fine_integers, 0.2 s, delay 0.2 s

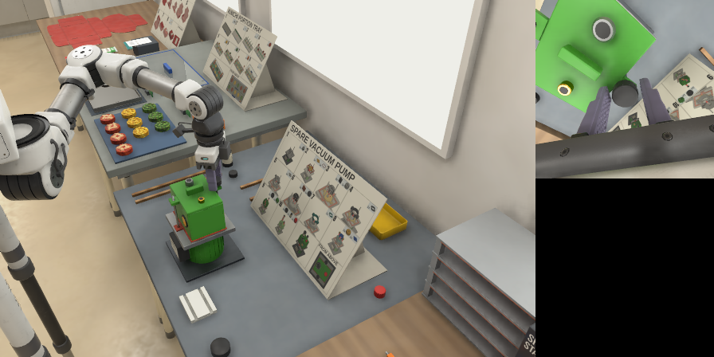R 632 -15 229, 0 0 -100, 61 79 0, 38. Base. Camera 312 -935 953, 36 71 -60, 88 -48 -3
63182,-1508,22931,10180,29706,-5,3800,0,0,0

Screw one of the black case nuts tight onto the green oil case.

63222,-1574,22925,-3135,31239,-6,3800,-4,8,0
